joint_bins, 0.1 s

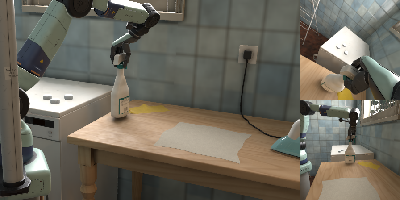R joints 83 34 21 65 24 93 -106, 292 -463 238, 0 1 -100, 76 66 0, 25, tips 15 26 124, 21 66 126, 3 65 126, -12 59 122, -28 61 109. Camera -1139 32 489, 88 -39 -26, -40 -92 4

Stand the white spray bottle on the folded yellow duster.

127 130 126 121 130 127 139 26 128 128 128 128 128 128 128 128 128 128 128 128 128 128 128
